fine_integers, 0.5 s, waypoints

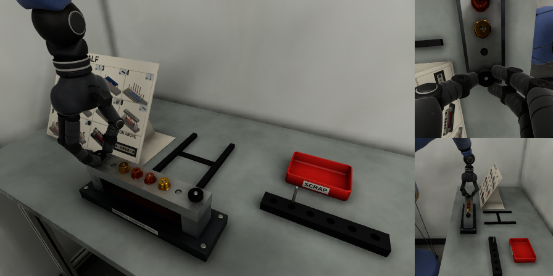R 584 6 126, 0 0 -100, -99 14 0, 16, tips 0 -19 176, 15 21 178, -15 17 177. Base. Camera 319 -420 435, 74 40 -54, 47 -88 -1
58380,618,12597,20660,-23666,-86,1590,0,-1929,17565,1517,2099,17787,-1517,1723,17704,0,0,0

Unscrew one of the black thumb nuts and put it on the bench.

58335,682,12640,29366,-11159,-49,90,0,-762,17165,1517,669,17377,-1517,881,17384,-10,-22,0
